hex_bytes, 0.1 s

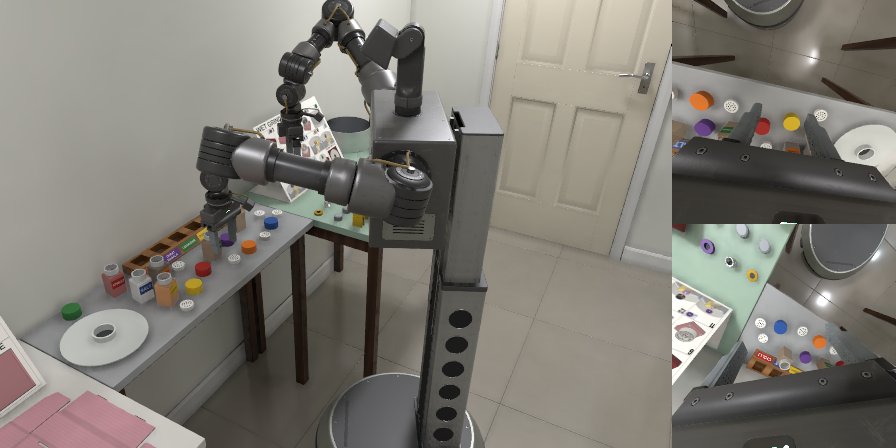R -133 734 1664, 0 100 -1, 27 0 -96, 110. L -300 829 1302, 0 100 0, -49 0 -87, 60. Base. Camera 996, 0 51 86, 100 0 0

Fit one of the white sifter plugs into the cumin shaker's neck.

80080080080080080000080080080080080080074380080072A
